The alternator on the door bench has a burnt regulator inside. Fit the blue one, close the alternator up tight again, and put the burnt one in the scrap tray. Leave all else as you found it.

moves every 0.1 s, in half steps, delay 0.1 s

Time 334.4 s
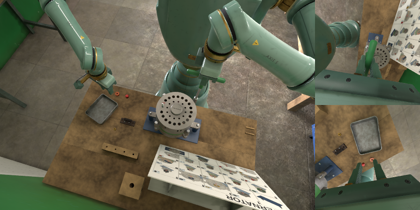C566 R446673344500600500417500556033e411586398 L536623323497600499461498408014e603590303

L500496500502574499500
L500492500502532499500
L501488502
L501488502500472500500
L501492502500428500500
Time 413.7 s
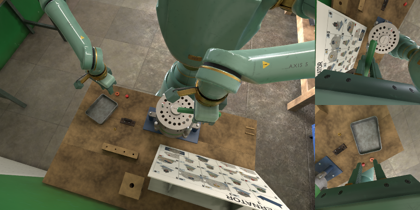C566 R446673344500600500417500556033e411587398 L530622299503600501499499600014e600557308

L501496502500388500500
L501496502500386500500
L502496499500388500500e492474514
L503498501500400500500e498492504
L503498501500416500500
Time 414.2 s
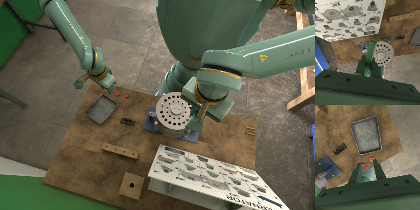C566 R446673344500600500417500556033e411587398 L527622297500600503414499551014e597548313

L501498502500436500500e499496503
L501498502500456500500
L501498502500476500500
hold
L500498500500498500500
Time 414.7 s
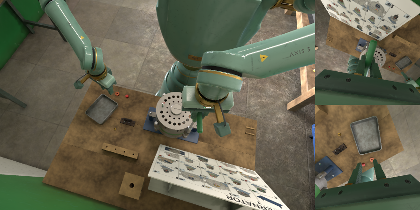C566 R446673344500600500417500556033e411587398 L527622296499600503400499501014e597546313

hold
hold
L501498502
hold
L501500502
L499504503
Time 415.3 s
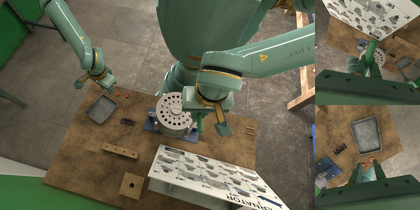C566 R446673344500600500417500556033e411587398 L526622296499600503400499500014e596546313

L499508503
L501508502500504500500
L500506500501540502500
L500500500499584503500
L499500503499608503500
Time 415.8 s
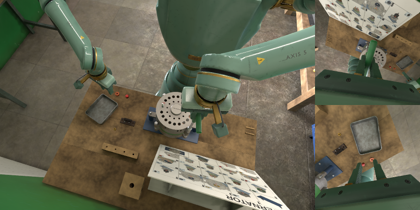C566 R446673344500600500417500556033e411587398 L526624296499600503401499511014e597549312

L499500503500614500500
L498500501500616500500
L498500501501614502500
L501500502501612502500
L499498503499614503500
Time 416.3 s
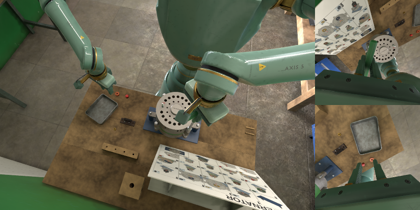C566 R446673344500600500417500556033e411587398 L528624299502600503457498590014e600560307

L499498503499614503500
L498498501499614503500
L500500500501612502500
L500500500499612503500
L501500502499614503500
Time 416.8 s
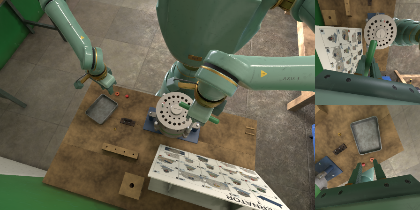C566 R446673344500600500417500556033e411587398 L532624299503600500555498584014e602571304

L499500503498614501500
L498500501498614501500
L500500500499614503500
L500500500499614503500
L500500500499614503500
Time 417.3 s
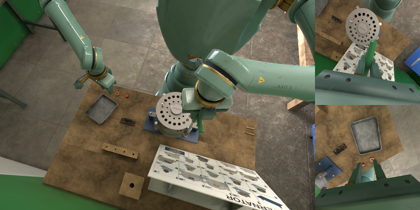C566 R446673344500600500417500556033e411587398 L533624296502600498600498496014e601581303

L500500500499614503500
L500500500499614503500
L501500502499616503500
L500500500499612503500e494522502
L500500500501612502500e498506501
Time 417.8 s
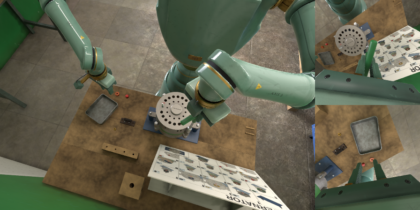C566 R446673344500600500417500556033e411587398 L532624293499600497547498412014e599591303

L498500501501614502500e498506501
L499500503498614501500
L499498503500608500500
L500494500501572502500
L500490500501530502500
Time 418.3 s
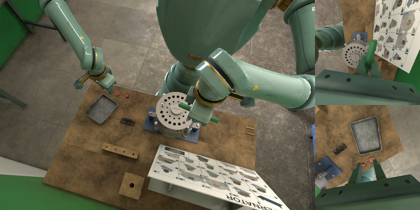C566 R446673344500600500417500556033e411587398 L528624293498600499451498413014e597594304

L499486503
L499488503500468500500
L499494503500424500500
L501498502500396500500e514468496
L501498502501390502500
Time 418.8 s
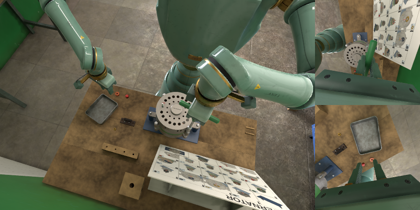C566 R446673344500600500417500556033e411586398 L528622293497600500461499408014e598591304

L501498502501390502500
L499496503500390500500
L499496503500390500500
L500496500500390500500e506466501
L500498500500390500500
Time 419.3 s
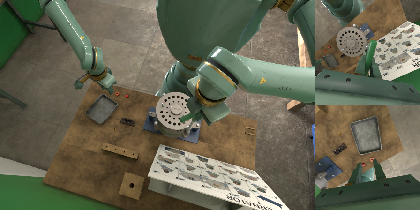C566 R446673344500600500417500556033e411587398 L532622293499600497557499418014e601581303

L500498500500392500500
L501498502500390500500
L501498502500390500500e500464504
L500498500500390500500
L500498500500390500500
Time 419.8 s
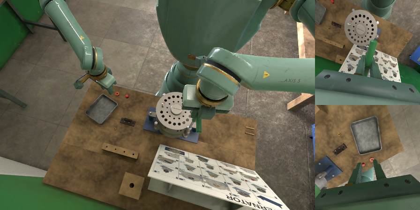C566 R446673344500600500417500556033e411586398 L533622296501600498600499503014e602572304

L500496500500390500500
L501496502500390500500
L500496500500390500500
L498498501500390500500
L500498500500390500500
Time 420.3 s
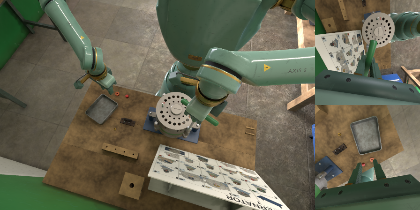C566 R446673344500600500417500556033e411586398 L531622299503600500552499586014e602562306

L500496500501392502500
L501496502501390502500
L501496502500390500500
L501498502502388499500e484454524
L500498500500388500500e481466519
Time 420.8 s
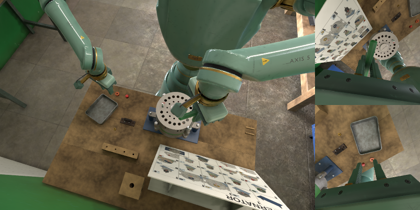C566 R446673344500600500417500556033e411586398 L528622299501600502456498590014e599552310

L502498499500390500500e495488508
L503498501500390500500e499496503
L504498500500392500500e502500499
L503496501500390500500e502500499
L501498502500390500500e502502499
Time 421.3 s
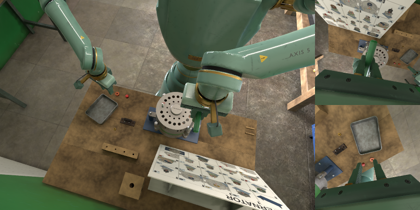C566 R446673344500600500417500556033e411587398 L527622296499600503401498511014e597547313

L501498502500390500500e498494504
L501498502500400500500
L499498503500416500500
L501498502500434500500
L500498500498452501500
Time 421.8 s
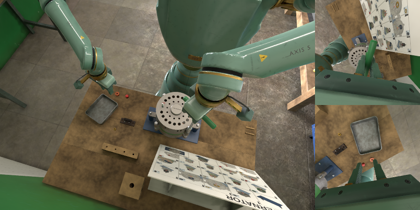C566 R446673344500600500417500556033e411586398 L528622293497600501431499428014e595544315

L500498500498472501500
L501498502
L501498502500498500500
hold
hold
hold
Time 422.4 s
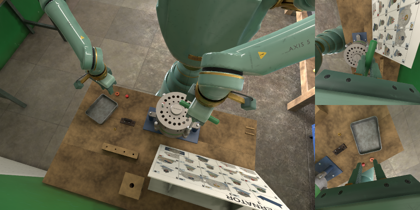C566 R446673344500600500417500556033e411586398 L528622293497600500450498414014e594542316

L503498501
L504500502
L504502502
L503506501
L502506499502530499500
L500502500502572499500
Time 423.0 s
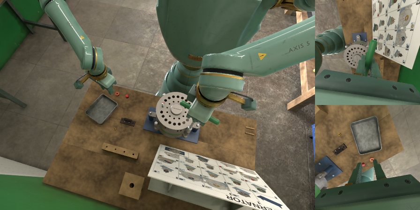C566 R446673344500600500417500556033e411586398 L529623293497600500448498415014e595542316

L501500502500598500500
L501500502500604500500
L501500502500604500500
L500500500502606499500
L500500500502606499500
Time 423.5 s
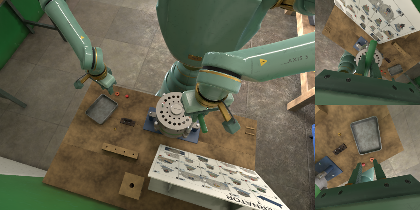C566 R446673344500600500417500556033e411586398 L527623295498600502401498486014e599551311

L501500502500606500500
L501500502500606500500
L501500502500604500500
L501500502502604499500
L501500502500604500500
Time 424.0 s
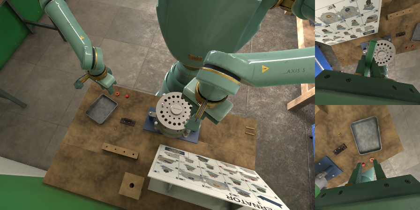C566 R446673344500600500417500556033e411586398 L528623298500600503432498573014e601562306

L501500502500576500500
L501500502500536500500
hold
hold
L499500503499530498500
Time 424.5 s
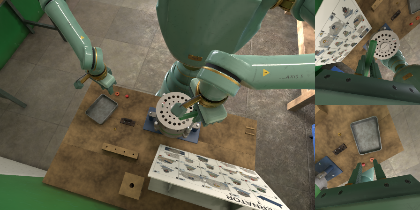C566 R446673344500600500417500556033e411586398 L529624299501600502470498595014e602568305

L499498503499560498500
L501498502500574500500
L501498502502574499500
L501498502500574500500
L501498502500576500500
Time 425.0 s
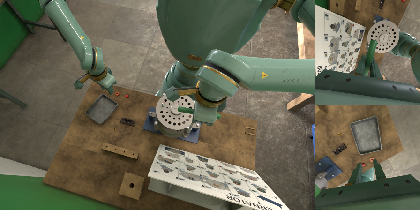C566 R446673344500600500417500556033e411586398 L531624299503600501524498597014e602572304

L501500502500576500500
L501500502500574500500
L501500502500574500500
L500498500500576500500
L500498500500576500500
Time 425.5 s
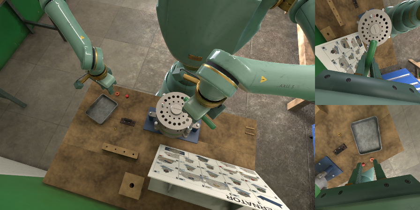C566 R446673344500600500417500556033e411586398 L533624298503600499579498561014e602579303

L501500502500576500500
L501500502498576501500
L501500502498574501500e496534500
L501500502500574500500
L500500500501574502500
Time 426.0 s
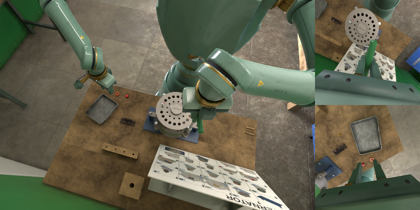C566 R446673344500600500417500556033e411586398 L533623296502600497600498497014e600586303

L500500500501576502500
L501500502501576502500
L501500502498576501500e498514501
L501500502501578502500e500502500
L501500502501576502500e504498500
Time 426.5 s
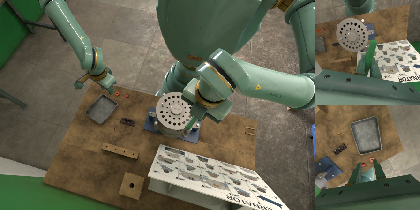C566 R446673344500600500417500556033e411587398 L533624294500600497576498435014e599592304

L501500502500578500500
L501500502500578500500e500502500
L501500502500576500500
L501500502500560500500e500502500
L501500502500540500500
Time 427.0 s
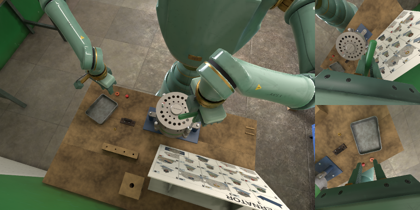C566 R446673344500600500417500556033e411587398 L531624293498600497521498402014e599592303

L501500502502530499500e500496500
L501500502502530499500
L501500502502530499500
L501500502500530500500e500500500
L501500502500532500500
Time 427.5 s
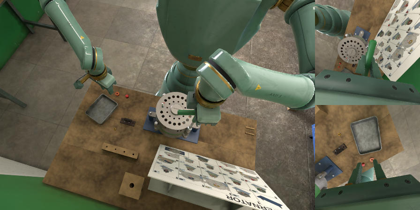C566 R446673344500600500417500556033e411587398 L530624292498600498497498400014e599592304

L501500502500532500500e500500500
L501500502502530499500
L501500502502530499500
L501500502502530499500
L501500502500532500500
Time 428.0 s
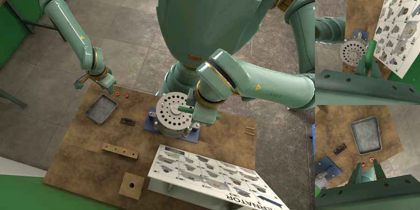C566 R446673344500600500417500556033e411587398 L529624293497600499474498403014e599592304

L501500502500532500500
L501500502500530500500
L501500502500530500500
L501500502500532500500
L501498502500490500500
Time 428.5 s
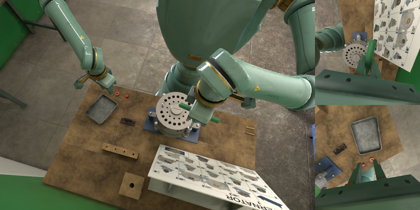C566 R446673344500600500417500556033e411586398 L529624293497600499454498411015e598594304

hold
hold
hold
L500498500502500499500
L500494500
L503486501
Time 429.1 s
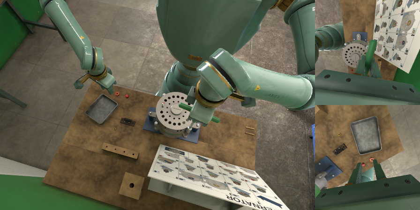C566 R446673344500600500417500556033e411586398 L529624293497600499459498409014e598593304

L503474501502478499500
L502462499500436500500
L500454500500406500500
L498454504500394500500
L493462511500392500500
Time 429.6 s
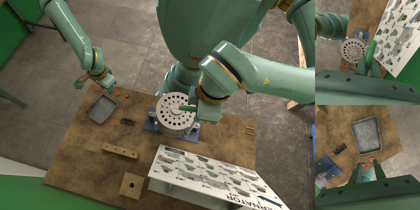C566 R446673344500600500417500556033e411586398 L530617292498600499497499400014e599583303

L488476519500392500500e497444507
L484488527500392500500e495454508
L482494531500392500500
L481496533499392498500
L482496535499392498500
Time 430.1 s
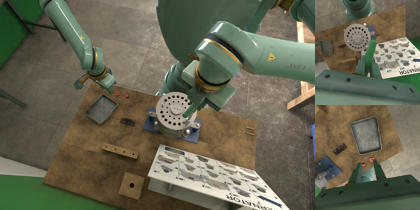C566 R446673344500600500417500556033e411586398 L530612299500600498581499442014e599568305

L484496534500394500500
L483498532500392500500
L480498532500392500500
L479496534500392500500
L481496533500392500500
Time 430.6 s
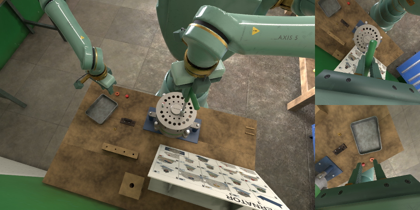C566 R446673344500600500417500556033e411586398 L525612310503600499594498535014e595555310

L483496532500392500500
L482496531500392500500e471444540
L482496531500392500500e470442545
L482496531500392500500e471458537
L483496532500392500500e476480522
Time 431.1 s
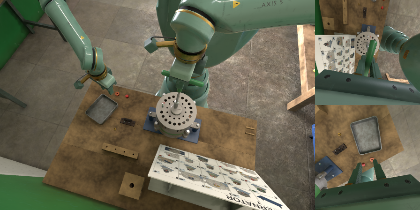C566 R446673344500600500417500556033e411587398 L518611320503600501524498597014e588540319

L483498532500392500500e477494512
L480498532500392500500e477496512
L479498534500392500500e478498509
L482498535501392502500e480502506
L483498532501396502500e481500507
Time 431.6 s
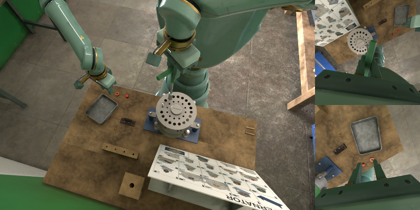C566 R446673344500600500417500556033e411587398 L509611328501600503433499574014e581537323

L485500529502404499500e481502507
L487500525502422499500e484508501
L492498517500446500500e493506500
L496498509498468501500e495500503
Le496496505
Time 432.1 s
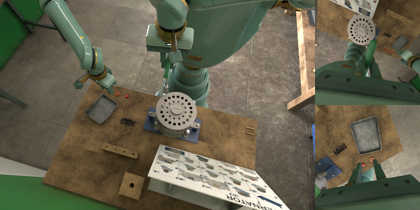C566 R446673344500600500417500556033e411587398 L504611332499600503400499507014e577538325

hold
hold
hold
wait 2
L499506503500506500500
L500514504500512500500
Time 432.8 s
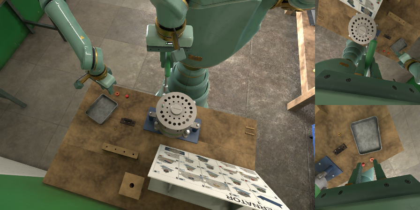C566 R446673344500600500417500556033e411586398 L504611332498600503400498501014e577538325

L502522506500516500500
L502526506500516500500
L499530506500514500500
L498528504500510500500
L499520503
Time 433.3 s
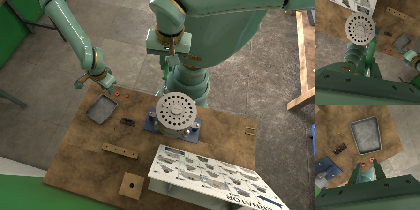C566 R446673344500600500417500556033e411586398 L504617334499600503401499513014e575542323

L501510502
L501504502
hold
hold
hold
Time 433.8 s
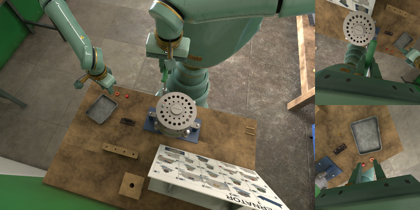C566 R446673344500600500417500556033e411586398 L504621334499600503401499516014e574543322

L501500502
L501502502
L501506502
L501508502
L500508500501524502500
L500504500501566502500
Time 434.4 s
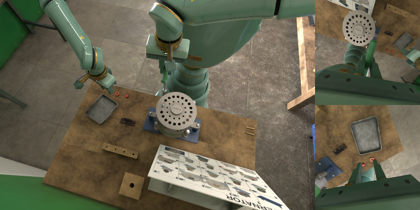C566 R446673344500600500417500556033e411586398 L504622334499600503401498517014e574544322

L500500500501598502500
L500498500501610502500
L500498500500610500500
L499498503500610500500
L501498502501610502500
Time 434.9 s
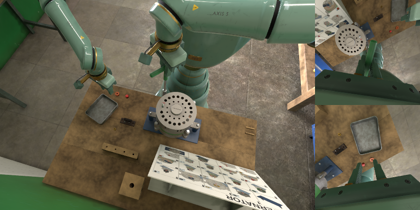C566 R446673344500600500417500556033e411587398 L505623337502600503451498587014e576555315

L501498502501610502500
L501498502501610502500
L499500503501608502500
L499500503499610503500e495558489
L499500503499612503500
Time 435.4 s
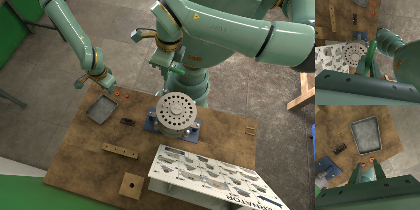C566 R446673344500600500417500556033e411586398 L509623337503600501546498589014e576568310

L501500502501610502500
L501498502501608502500
L501498502499610503500e494554499
L501500502499610503500
L501500502501610502500
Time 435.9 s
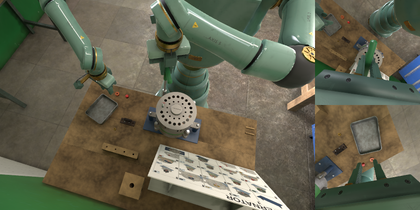C566 R446673344500600500417500556033e411586398 L511623334502600498600498510014e574581309

L501500502501610502500e493554504
L501500502501612502500e493542504
L501500502501610502500e497520502
L501500502501608502500e500504500
L499500503501610502500e502500499
